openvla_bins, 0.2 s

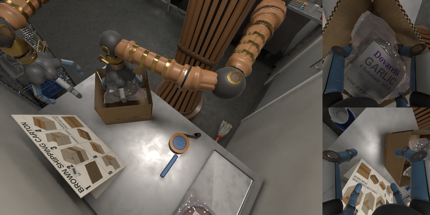R -430 -95 658, 11 41 90, 81 49 -33, 149, tips 0 -84 179, 84 0 179, 0 84 179, -85 0 179. L -194 -96 750, -8 44 89, -17 -89 42, 118, tips 0 75 179, 66 -2 179, 0 -63 179, -69 -1 179. Base. Camera 1700, 9 -44 -89

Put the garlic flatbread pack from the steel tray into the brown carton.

128 128 128 128 128 128 195 128 128 128 128 128 128 128 128 128 128 128 128 126 139 152 128 128 128 135 128 128 128 128 128 128 128 128 128 128 128 128 128 128 128
